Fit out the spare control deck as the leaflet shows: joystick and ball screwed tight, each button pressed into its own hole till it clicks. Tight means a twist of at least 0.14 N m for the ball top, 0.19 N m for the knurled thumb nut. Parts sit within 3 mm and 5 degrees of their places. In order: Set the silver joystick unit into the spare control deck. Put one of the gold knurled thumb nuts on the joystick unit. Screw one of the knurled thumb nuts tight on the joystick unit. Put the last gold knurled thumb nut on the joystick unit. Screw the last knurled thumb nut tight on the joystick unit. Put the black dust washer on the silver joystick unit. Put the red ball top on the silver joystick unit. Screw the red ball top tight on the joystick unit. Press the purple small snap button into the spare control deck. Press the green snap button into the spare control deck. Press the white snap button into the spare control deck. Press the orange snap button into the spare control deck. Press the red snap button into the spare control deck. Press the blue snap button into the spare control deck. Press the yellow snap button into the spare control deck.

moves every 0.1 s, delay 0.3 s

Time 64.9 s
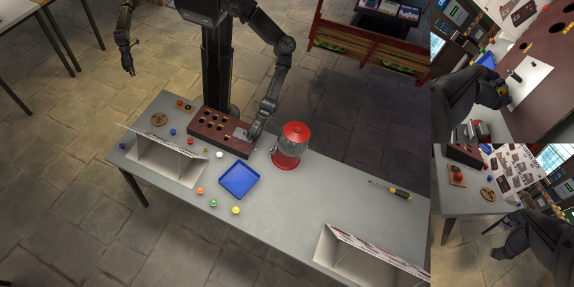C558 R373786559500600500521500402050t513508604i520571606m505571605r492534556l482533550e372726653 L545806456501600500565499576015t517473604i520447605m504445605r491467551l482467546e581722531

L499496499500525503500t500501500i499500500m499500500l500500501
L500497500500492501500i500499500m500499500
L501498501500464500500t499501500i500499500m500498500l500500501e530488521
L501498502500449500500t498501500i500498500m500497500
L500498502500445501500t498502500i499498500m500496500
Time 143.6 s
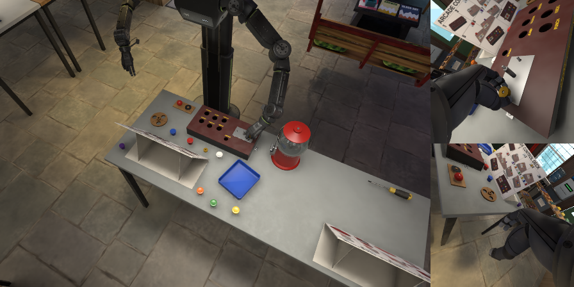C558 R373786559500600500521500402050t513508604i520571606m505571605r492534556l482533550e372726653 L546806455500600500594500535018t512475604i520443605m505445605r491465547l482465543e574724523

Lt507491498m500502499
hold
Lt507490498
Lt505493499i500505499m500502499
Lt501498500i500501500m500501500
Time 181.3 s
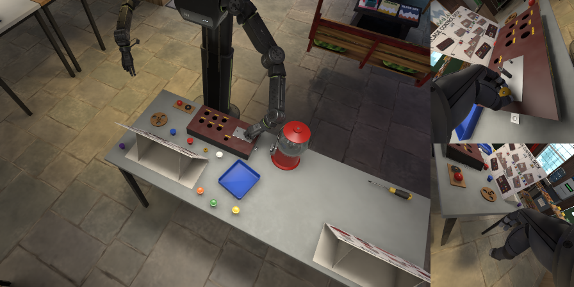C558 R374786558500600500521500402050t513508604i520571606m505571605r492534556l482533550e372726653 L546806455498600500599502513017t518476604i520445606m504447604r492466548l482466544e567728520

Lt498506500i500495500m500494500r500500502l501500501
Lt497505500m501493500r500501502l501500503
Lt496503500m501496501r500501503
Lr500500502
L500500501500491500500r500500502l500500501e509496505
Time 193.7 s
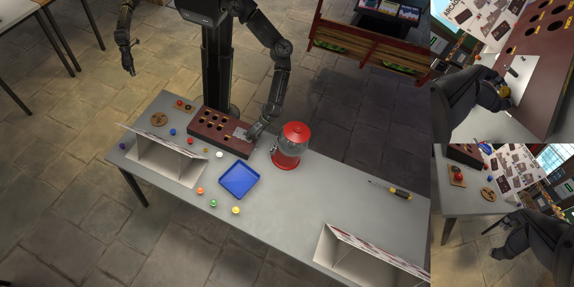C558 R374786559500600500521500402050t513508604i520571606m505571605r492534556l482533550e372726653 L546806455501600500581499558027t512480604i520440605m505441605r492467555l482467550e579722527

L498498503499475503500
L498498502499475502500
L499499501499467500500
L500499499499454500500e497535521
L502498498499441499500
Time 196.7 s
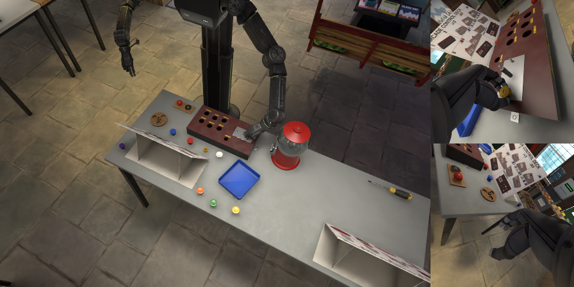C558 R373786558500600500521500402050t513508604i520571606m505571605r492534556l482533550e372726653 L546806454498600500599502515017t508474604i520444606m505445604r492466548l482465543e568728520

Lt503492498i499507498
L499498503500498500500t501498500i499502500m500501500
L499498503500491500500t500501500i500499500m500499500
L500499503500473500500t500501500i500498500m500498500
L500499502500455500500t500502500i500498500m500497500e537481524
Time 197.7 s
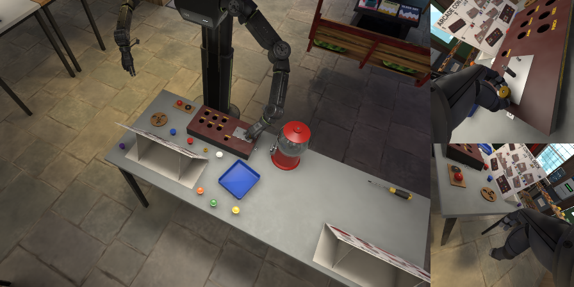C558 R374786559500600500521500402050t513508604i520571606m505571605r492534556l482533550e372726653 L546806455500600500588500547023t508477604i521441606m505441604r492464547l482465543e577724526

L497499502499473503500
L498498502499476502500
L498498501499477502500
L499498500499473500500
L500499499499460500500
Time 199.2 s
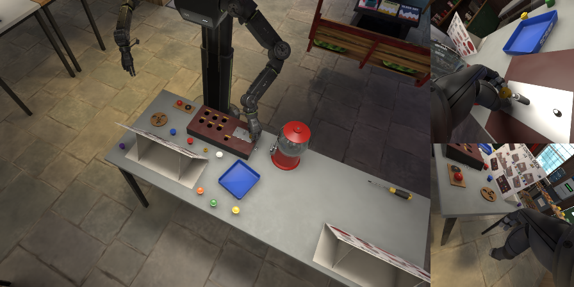C558 R373786559500600500521500402050t513508604i520571606m505571605r492534556l482533550e372726653 L545806455501600498464502593019t512476604i520444605m505444605r492466553l482467548e578730533

L502498500498539501500t497489497m500507498r500500498l500500498
L503498500498528501500r500500498l500500498
L504498500498523501500
L505498499499521500500
L504498498499521500500t495489496i500504499m501508497r499499499l500499499
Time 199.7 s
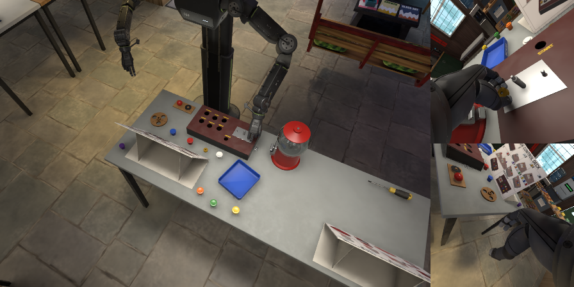C558 R373786559500600500521500402050t513508604i520571606m505571605r492534556l482533550e372726653 L544806456500600500534500594017t515474604i519446604m505443605r492466550l483466545e583716528

L503498498499527500500
L502498499499538500500t493489496
L501498499500549501500
L501498499500559502500t491489496m500507498r500499499
L499499500500561503500
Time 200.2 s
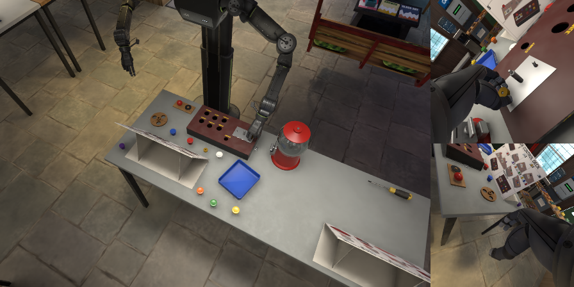C558 R373786559500600500521500402050t513508604i520571606m505571605r492534556l482533550e372726653 L545806455500600499561500580017t516474604i520445605m505444605r492466548l482465543e581714525

L498498502500546503500t499490497i499509498m500504498r500499499
L498498504500528502500t504492498i499510497
Lt506493498i499511497
Lt507491498m500503499r500499500
Lt508489498i498509498
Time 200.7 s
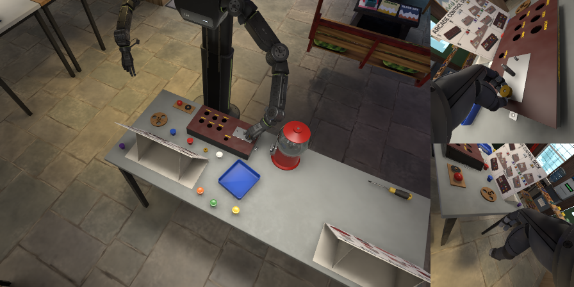C558 R374786558500600500521500402050t513508604i520571606m505571605r492534556l482533550e372726653 L546806454499600500597501523013t506471602i520443605m505448604r491465547l482465543e571726521

hold
L500499504500499499500t506492498i499506498m500502499
L500499504500497499500t501498499i500502499m500501500
L500499504500491499500t500500499i501501500
L500499504500473500500i501500500m500499500
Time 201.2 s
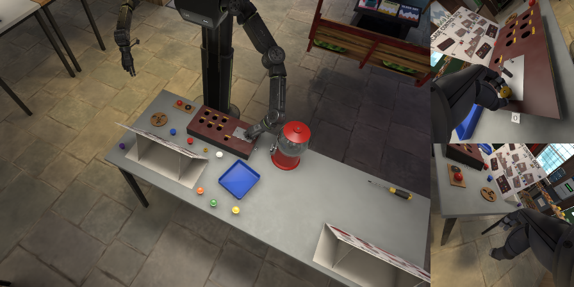C558 R374786558500600500521500402050t513508604i520571606m505571605r492534556l482533550e372726653 L546806454498600500599502512015t506473603i520444605m505447604r492464547l482465543e568727519

L500499503500456500500t501501500i500499500m500499500
L500499503500447500500t501502500i500498499m500498499
L500498503499446500500t501503500i500497499m500498499
L500498502499450501500i500497500
L499498502499459502500
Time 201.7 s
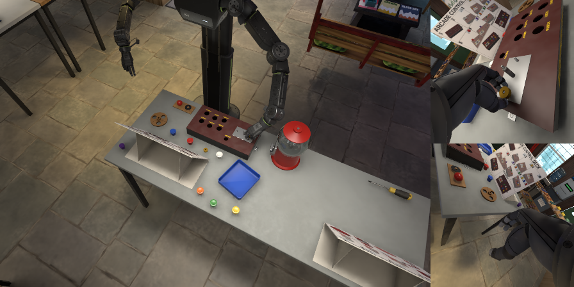C558 R373786559500600500521500402050t513508604i520571606m505571605r492534556l482533550e372726653 L546806455500600500592501540019t505475603i521443605m505445604r492464547l482465543e573725523

L498498502498467502500
L497498503499474502500
L497498503499477502500t501502501i500501500m500500501r500500501l500500501
L498498502499477502500t502502501m500499501l500501502
L499498501499475501500i499502500
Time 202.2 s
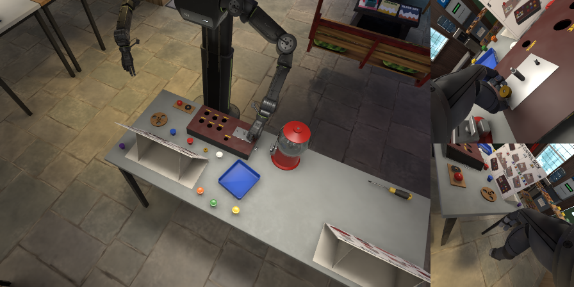C558 R373786559500600500521500402050t513508604i520571606m505571605r492534556l482533550e372726653 L546806455501600499554500584023t506477603i521439605m505443603r492464547l482465543e582715526

L499499500499464500500r500500501
L500498499499450500500i500501500l500500501
L501498499498438499500m501501500r500501501
L503497499498434499500t505499501i500501501m501498501r500502507l501501505
L502497500498450499500i499499501m500499501
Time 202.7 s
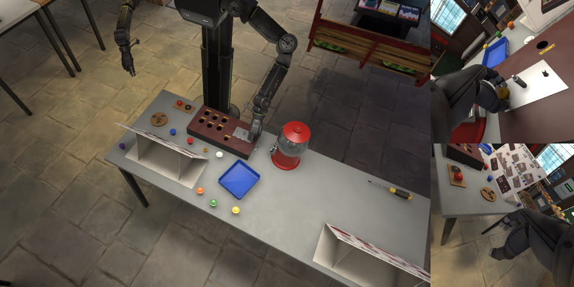C558 R374786559500600500521500402050t513508604i520571606m505571605r492534556l482533550e372726653 L545806456500600500522500597025t508479604i520441605m505441604r492464549l482466545e583716529

L502498501498474499500t504494500i499503500m500502500r500501504l500501503
L501499501499508499500t501499500m500501500r500500501l500500501
L500500501500537500500i500506500m500505500
L500500502500556500500
L500500503501564501500i501500500m500505500
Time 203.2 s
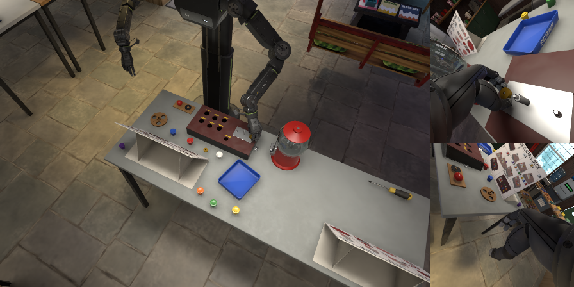C558 R373786559500600500521500402050t513508604i520571606m505571605r492534556l482533550e372726653 L545806455500600499460501592023t512477604i520443605m505442605r492466555l482467549e578730532

L501499502500556501500t500496499i500503499m500501499
L502498502499543501500t501490498i499506498m500504498r500500499l500500499
L502498501498532501500t501486496i499509497m500507497r500500497l500500498
L502498501498525501500t501487496l501500498
L504498500499522500500i499508498m500508497l501500498
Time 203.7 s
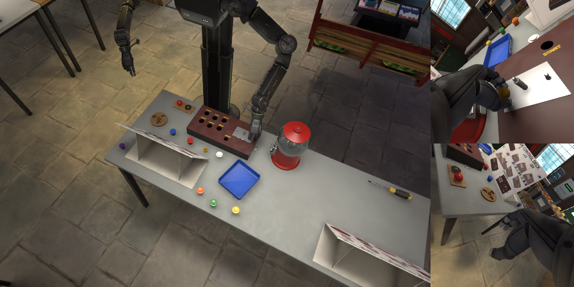C558 R374786559500600500521500402050t513508604i520571606m505571605r492534556l482533550e372726653 L545806455500600500527500596020t513477604i520445606m505443605r492466555l482467550e583719530

L503497499499521500500t499491498i499506499m500507498r500500498l501499498
L502497499499527499500t498493498i499505499r500500498l500500498
L501498500499538500500t496491498i498507498r500500498l500500498
L501498500499550501500t495489497i498508498r500500498l500500498
L501498500500560502500t494488496r500500498
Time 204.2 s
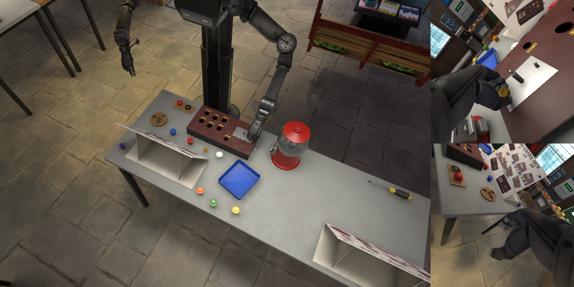C558 R373786559500600500521500402050t513508604i520571606m505571605r492534556l482533550e372726653 L545806455500600499557501582017t516474604i521446605m505444605r492466552l483467547e582713525

L500498501500562503500i499510497r500499498l500499498
L499498503500547503500t495488496
L498498504500528502500t498489496i498513496
hold
Li498510497r499499499l500499499
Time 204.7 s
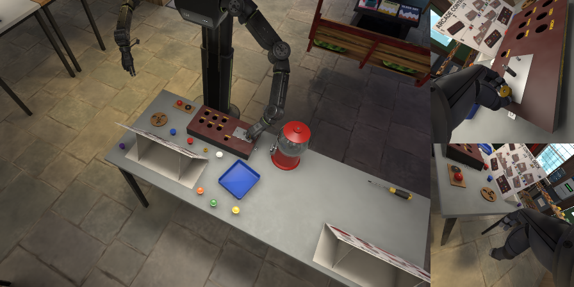C558 R374786558500600500521500402050t513508604i520571606m505571605r492534556l482533550e372726653 L546806454499600500596501529017t513474604i521443606m505446605r492466548l482466544e574724523

hold
hold
Lt499491497i499507498m500503499
Lt500497500i500502500m500501500
Lt500501500i500499500m500499500
Lt500501500i500498500m500498500
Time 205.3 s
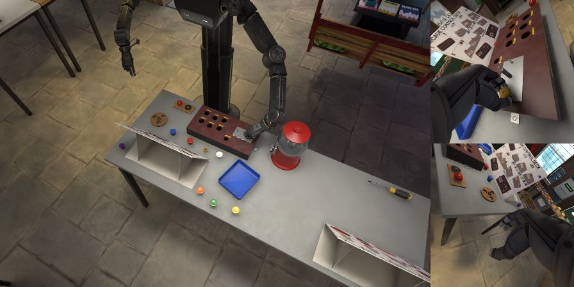C558 R374786558500600500521500402050t513508604i520571606m505571605r492534556l482533550e372726653 L546806455498600500599502513018t513476604i520445606m504446605r491464547l482465542e568727520

L500499502t500502500i500498500m500498500
Lt500502500i500497500m500498500
Lt500504500i500496500m500496500
Lt500503500
Lr500501503l500501501
Lm501499500l500502504
L500499501500496500500t500501500r501502504l500501503
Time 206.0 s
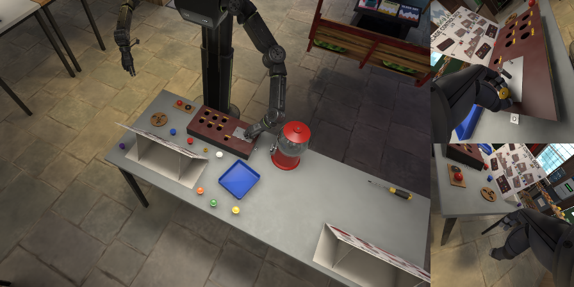C558 R373786559500600500521500402050t513508604i520571606m505571605r492534556l482533550e372726653 L546806455498600500599502513026t513480604i520441606m504442605r491464547l482465542e568727520

L500500501500478500500r500501505l501501505
L501500501500459500500
L501499502499445500500l501500503
L500498502499441500500t500498500i500504500m500502500r500500502l500500502
L499498503499456501500t500496500i500506500m500505500
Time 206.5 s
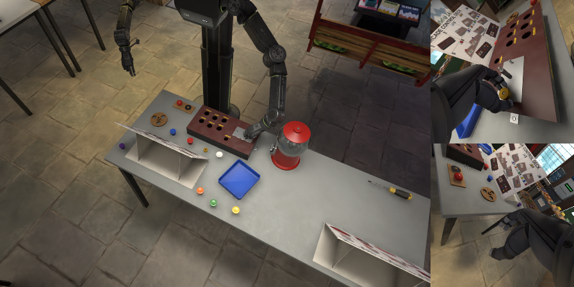C558 R373786559500600500521500402050t513508604i520571606m505571605r492534556l482533550e372726653 L546806455498600500598502518030t513482604i520439606m505439605r492466552l482467546e570726521

L497498502499476503500t500496500i500507500m500505500
L498498501499494503500t500496500i500501499m500505500
L499499501499504501500t500496500m500500499
L501499502499513500500
L501499502500520500500t500492498i499507499m500505498r500500499
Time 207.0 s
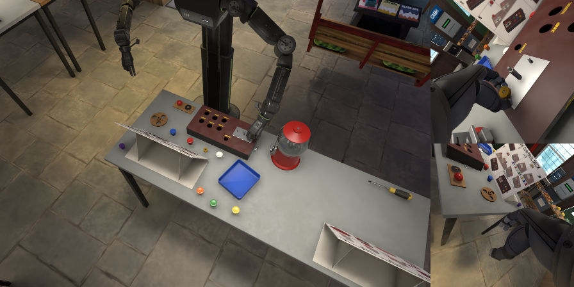C558 R373786559500600500521500402050t513508604i520571606m505571605r492534556l482533550e372726653 L546806455500600499569501572023t513479604i520443606m505443605r492466555l482467550e581718527

L500499501500526500500t501485495i499511498m500510497r500500497l500500498
L500499501500529500500t501482494i498513497m499513496l501500498e484514492
L499499501500530500500t500481493i498513496
L500499502500530500500r500500498l501499498
L500499502500530500500t498478491i499514495m500511495r500500498
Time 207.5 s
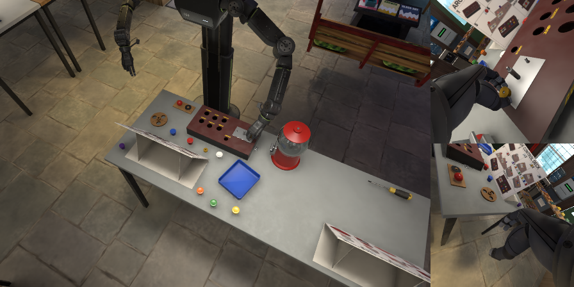C558 R374786559500600500521500402050t513508604i520571606m505571605r492534556l482533550e372726653 L546806455499600499580501560018t514475604i520444605m505444605r492466554l482467550e579721527

L500498501500529500500t497480492i499512496m501510496r500500498l500500498
L500498501500522501500t496481492r500500498l500500498
L500499501500514500500t495478491i497513496m501512495r500500498
Lt495475489i497515495m500513494r500500498l500500498
Lt496473488m500513494r500499498
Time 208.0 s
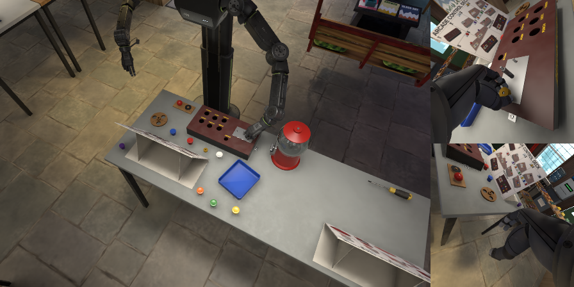C558 R373786559500600500521500402050t513508604i520571606m505571605r492534556l482533550e372726653 L546806455499600499597502525015t518474604i521446605m504446605r492466551l482466546e572726522

Lt496473488i498516494l500499498
Lt495473488
Lt498479491i498513495m500511495
Lt498491498i499505499m500504499l500500501
Lt500501500i500499500m500499500l500501501
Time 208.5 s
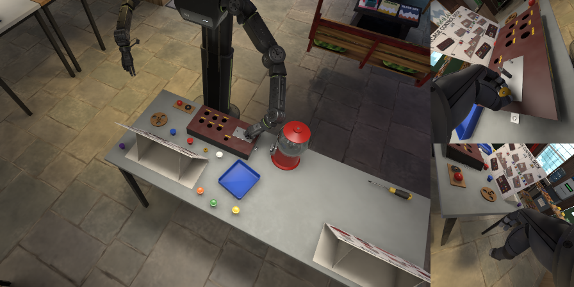C558 R374786559500600500521500402050t513508604i520571606m505571605r492534556l482533550e372726653 L546806455498600500599502513016t517474604i520446605m504447605r492466548l482466543e568727520

Lt500501500i500499500
L500499502t500501500i500498500m500498500
Lt499502500i500498500m500498500
Lt499505500i500495500m500495500r500500501l500500501
Lt497505500i500496500m501495500r500501503l500500502
Lt497504500l501500502
Lr500500505
L500499501500498500500t498501500r500500504l501502503
L500499500500482500500
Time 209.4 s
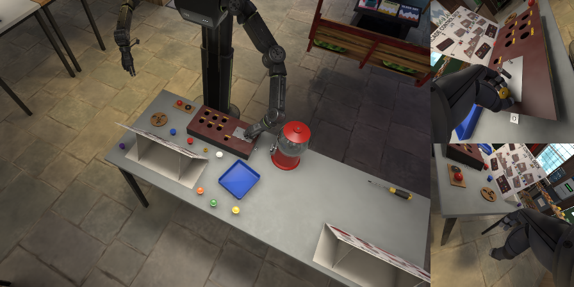C558 R374786559500600500521500402050t513508604i520571606m505571605r492534556l482533550e372726653 L546806455499600500599501513028t516480604i520440605m504440605r492466549l481466545e568727520

L501499500500462500500r500500502l500501502
L501500501500446500500e540476524
L500499502499440500500i500501500m501501500l500499502
L499498503499452502500t500496501i500505500m501505500
L498497503498473503500m500505500
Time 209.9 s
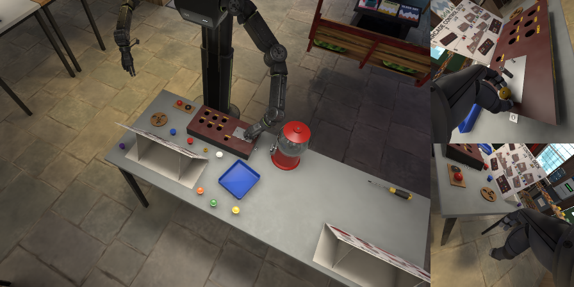C558 R373786558500600500521500402050t513508604i520571606m505571605r492534556l482533550e372726653 L546806455499600500596501527031t513482604i520439605m505439605r492467554l482468548e572726522

L498498502499491503500t500496500i500505500m500505500
L498499502499502501500t500495500i500501500m500505500
L500499501500511500500t499495500m500505500
L500499502500519500500t500499500i500502500m500501500
L500499502500525500500t501487496i499508498m499506497r500500499l500500499
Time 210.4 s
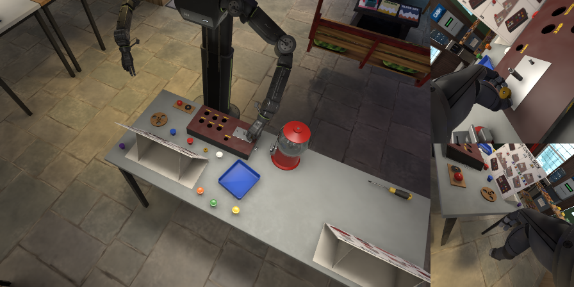C558 R373786559500600500521500402050t513508604i520571606m505571605r492534556l482533550e372726653 L546806455499600499569501572023t513479605i520443606m505443605r492466555l482467550e581717527

L500500502500528500500t502476490i498514496m499512494r500500497l500500498
L500500502500530501500t503470486i498517494m499516492l501500498
L500499502500530501500t501472487m500515493l501500498
L499499502500531501500t498480492i498513496m501510496r500500498l501499498
L499498502500530500500t496481493r500500498
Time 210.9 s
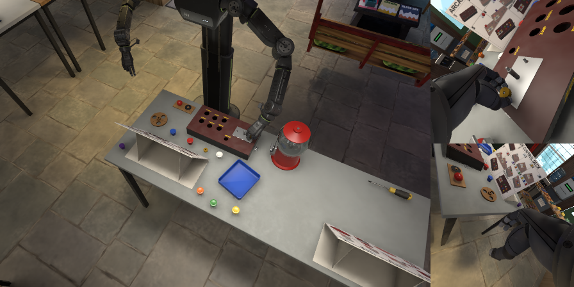C558 R374786559500600500521500402050t513508604i520571606m505571605r492534556l482533550e372726653 L546806455499600499583501555017t515475604i520445606m504446605r492466554l482467549e579722527

L499498501500524500500t495478491i497513495m501512495r500500498l500500498
L500498501500515500500t495475489i498515495m500514494r500500498l500500498
Lt495473487i498515494m500515493r500500498
Lr500499498l500500498
Lt495473487
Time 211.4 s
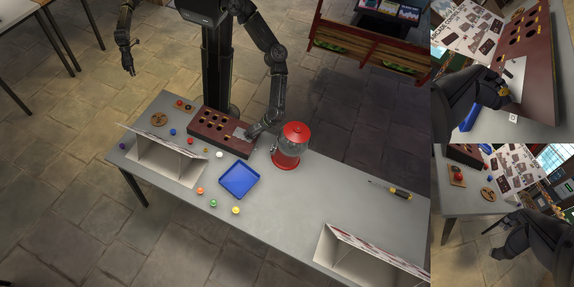C558 R373786559500600500521500402050t513508604i520571606m505571605r492534556l482533550e372726653 L546806455498600500598502519016t518474604i520446605m504446605r492466551l483467546e570727521

Lt494473487l500499499
Lt498476490i498514495m501513494r499499499
Lt497488496i499506498m501506497r500500499
Lt501500500i500499500m500499500r500501500l500501500
Lt500501500i500499500
Lt499501500i500499500m500499500r500500501
Lt499502500i500498500m500498500
Lt499503500i500496500m500496500
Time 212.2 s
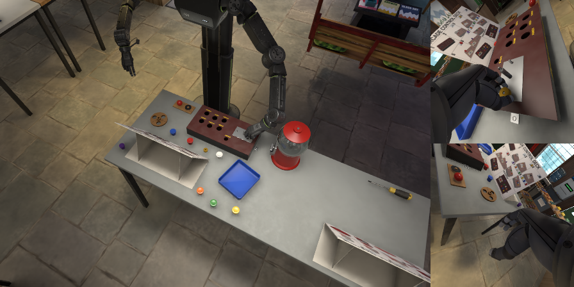C558 R374786559500600500521500402050t513508604i520571606m505571605r492534556l482533550e372726653 L546806455498600500599502513018t518476604i520444605m503446605r492466548l482466544e568728520

Lt497506500i500495500m501494500r500500502l500500501
Lt496505500i500497500r500502503l500500503
Lm502498500r500501505l500500504
Lt498501500
L500500501500486499500r500499503
L500500501500466499500t499500500l501500502e531486520
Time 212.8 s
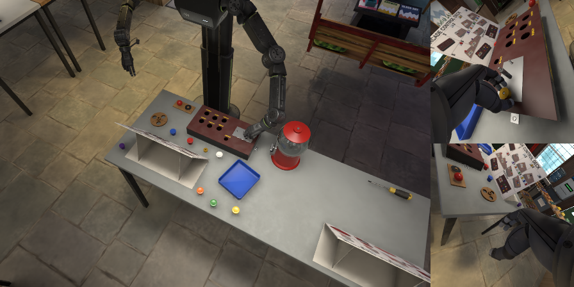C558 R373786559500600500521500402050t513508604i520571606m505571605r492534556l482533550e372726653 L546805455498600500599502513030t515482604i520439605m504439605r492467551l482467546e568728520

L500500502500449500500
L500499503499442500500r500500501
L499498503499449501500t500496500i500505500m500505500l500500501
L498498503498468502500
L497498502498487503500i500505500m500505500
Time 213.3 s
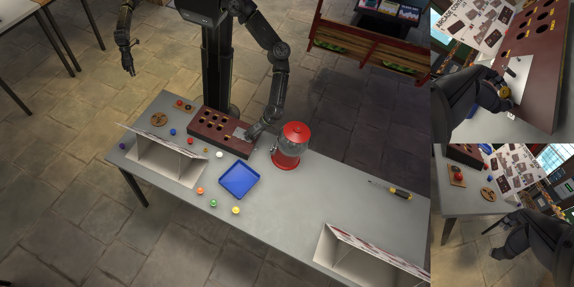C558 R374786559500600500521500402050t513508604i520571606m505571605r492534556l482533550e372726653 L546806455500600500589500545031t513482604i520439605m505439605r492466555l482467549e574725524

L498499502499500502500t499497500m500505500
L499499501500508501500t499497500i500500499m500501500
L500499501500516500500t500497500i500499500m500499500
L500499501500523500500t500496499i500503499m500503498
L500499501500528500500t501485495i499510498m500510496r500500498l500500498
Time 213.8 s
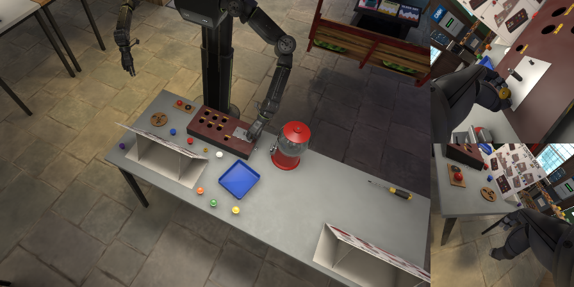C558 R373786558500600500521500402050t513508604i520571606m505571605r492534556l482533550e372726653 L545806455499600498570502572021t513478604i520444605m505445606r492466555l482467550e581718528

L500499501500530500500t502474489i498516495m499516493
L500499501500530500500t502474489r500500497
L500499501500530500500t499481493i498510497m500511496l501500498
L500498501500530500500t498478492i498511496m501512495r500500498
L500498501500527500500t496480493m501511496r500500498l501500498
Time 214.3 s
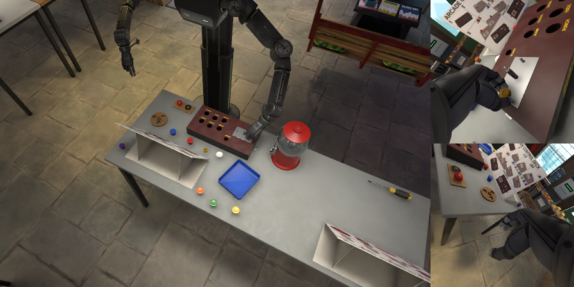C558 R373786559500600500521500402050t513508604i520571606m505571605r492534556l482533550e372726653 L545806455499600499588501547016t515475604i520446605m505446605r492466554l482467548e577723527

Lt496477491i498512496m500512495r500500498l500500498
L500499502500510500500t496474489i498514495m499514494r499500498
Lt496472488r499500498l500500498
Li498515495r500499498
Ll500499499
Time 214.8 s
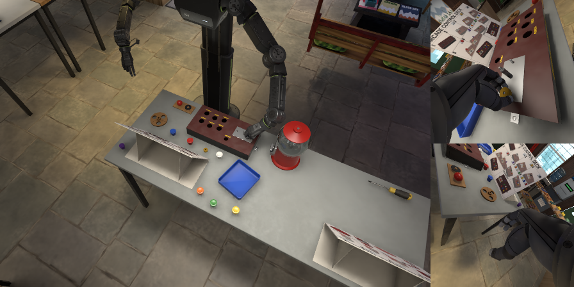C558 R373786558500600500521500402050t513508604i520571606m505571605r492534556l482533550e372726653 L546806455498600500599502515016t517475604i520446605m505447605r492467551l483467546e569728521

hold
Lt497484495i499508498m501508497
Lt500498500i500501500m500501500r500501500l500501500
Lt500501500i500499500m500499500
Lt500501500i500498500m500498500
Lt499501499i500498499
L500499501t499502500i500497500m500498500
Lt498506500i500495500m500494500r500500503l500500502
Lt497505500m501493499l500500503
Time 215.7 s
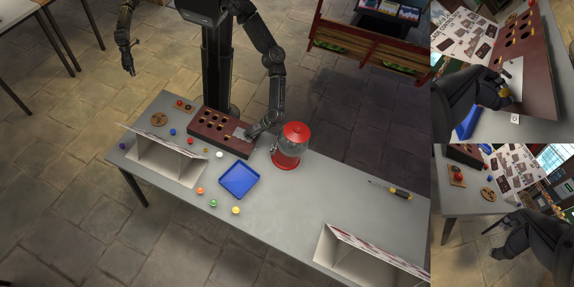C558 R373786559500600500521500402050t513508604i520571606m505571605r492534556l482533550e372726653 L546806455498600500599502513020t517477604i520444605m503445605r492467548l482467544e568728520

Lt497503500m502496500r500501503l501501503
Lr499499503l500500503
L501499501500491500500r499499503e509495505
L501500501500472500500r500499503l500500502
L502500501500454500500t499500500
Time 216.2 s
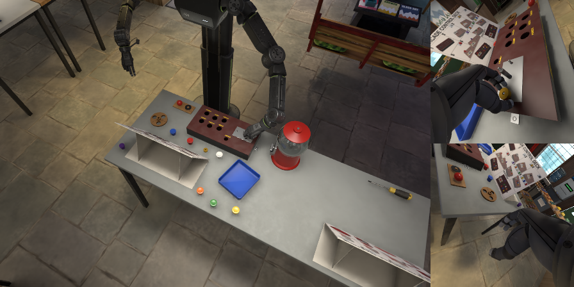C558 R373786559500600500521500402050t513508604i520571606m505571605r492534556l482533550e372726653 L546806455499600500599502513031t514482604i520439605m505438605r492467552l482468547e568728520

L501499501500443500500l500500501
L500498502499444501500t499497500i500503500m500504500e531467513
L498498502499461502500t500496500i500505500m500505500
L497498502498481503500m500505500
L498498501499497502500t500496500i500505500m500505500
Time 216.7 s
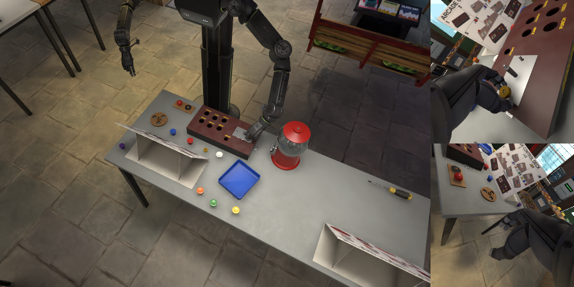C558 R374786559500600500521500402050t513508604i520571606m505571605r492534556l482533550e372726653 L546806455501600500584499554031t513482604i520439605m505439605r492466555l482468549e576724526

L499499501499506501500i500505500m500505500
L500499501500514500500t500499500i500505500m500505500
L500499502500521500500t500495499i499503499m500503499
L501499502500527500500t501482495i498508497m499508496r500500498l501499499
L500500502500529500500t503471489i497514495m499514493l501500498
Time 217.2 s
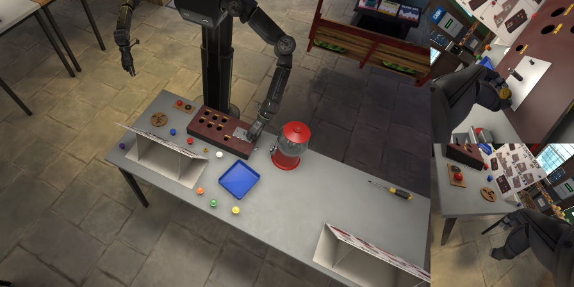C558 R373786559500600500521500402050t513508604i520571606m505571605r492534556l482533550e372726653 L545806455499600499571502570020t513478604i521445606m505446606r492466555l482467550e581718527

L500499502500530501500t501478492i498511496m500511495r500500497l501500498
L500499502500531500500t499480493i499512496l500500498
L500499502500531500500t497477491i499514495m500511495r500500498l500500498
L499498503500529500500t497474489i498516494m500512494r500500498l500500498
L499498503500521500500t498473488i497516494m500513494r500500498
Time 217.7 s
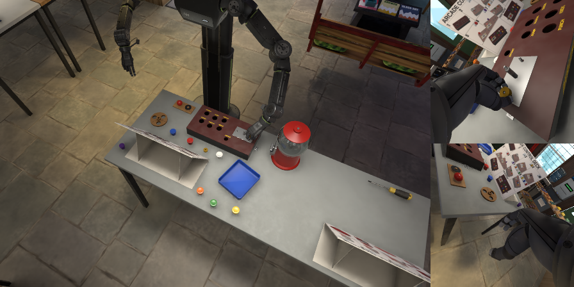C558 R374786558500600500521500402050t513508604i520571606m505571605r492534556l482533550e372726653 L546806455498600499591502542017t517475604i519445605m505447605r492466553l483467548e576724526

Li497517494r500500498l500499498
Lt498472487m500513493r500500498
Ll500499498
hold
Lt496472487i498516494m499513494r499499499l500499499
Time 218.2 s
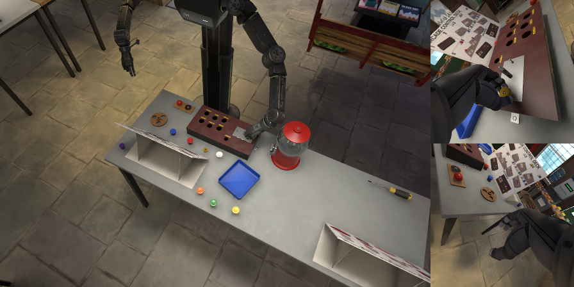C558 R374786558500600500521500402050t513508604i520571606m505571605r492534556l482533550e372726653 L546806454498600500599502514016t516475604i519446605m505447605r492466550l482467545e568728520

Lt497480492i499511496m499510496
Lt499494498i500503499m500503499r500500501
Lt500501500i500499500m501499500r501501501l500501501
Lt500501500i500498500m501499500
Lt500501500i500498500m501498500
Lt500502500i500497500m501498500
Lt499505500i500495500m501495499r500500501l500500501
Lt498505500m500494499r499500503
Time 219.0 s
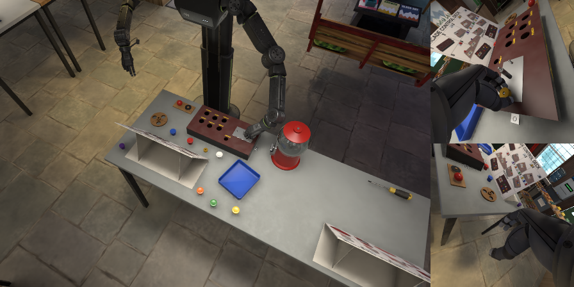C558 R374786559500600500521500402050t513508604i520571606m505571605r492534556l482533550e372726653 L546806455498600500599502512020t516477604i520444605m505445605r492466549l482466544e568728520

Lt497503500m500496500l501502502
Lr500501502l501501504
L501500501500495500500r500500502
L501500501500478500500
L501500501500459500500t499500500r500500502l500500501e536483523
